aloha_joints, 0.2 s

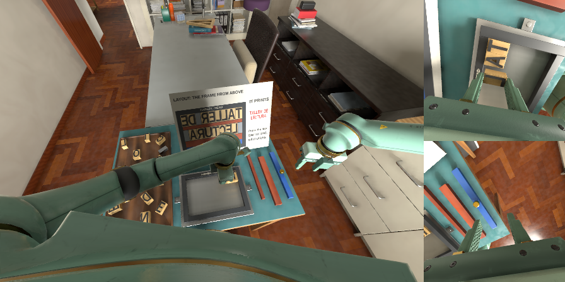R joints 94 55 -123 108 -120 69 -143, 404 -300 130, 0 0 -100, 0 -100 0, 50. L joints 36 8 -64 93 76 -125 37, 353 3 67, -1 0 -100, -96 -30 0, 41. Torso joints 408. Base. Camera 114 9 654, 56 8 -83, 13 -99 0
[0.627, 0.140, -1.120, 1.631, 1.331, -2.177, 0.640, 0.37, 1.637, 0.966, -2.142, 1.882, -2.102, 1.208, -2.501, 0.45, 0.408, 0.000, 0.000, 0.000]

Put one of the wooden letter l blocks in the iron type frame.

[0.622, 0.142, -1.118, 1.626, 1.317, -2.160, 0.628, 0.28, 1.637, 0.967, -2.142, 1.882, -2.102, 1.207, -2.502, 0.45, 0.408, 0.000, 0.000, 0.000]
